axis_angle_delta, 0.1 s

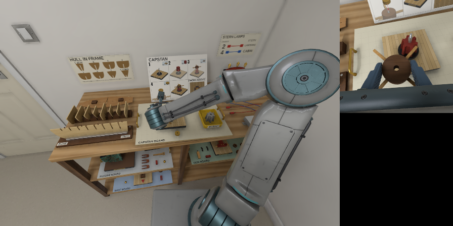R 465 187 135, 71 -2 -70, -1 -100 1, 55. Camera 4 150 614, 71 -1 -71, -1 -100 0

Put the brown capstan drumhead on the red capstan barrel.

position: 2.1 -1.3 1.6; rotation: -0.01 -0.08 1.00 5.9; gripper: 3.0
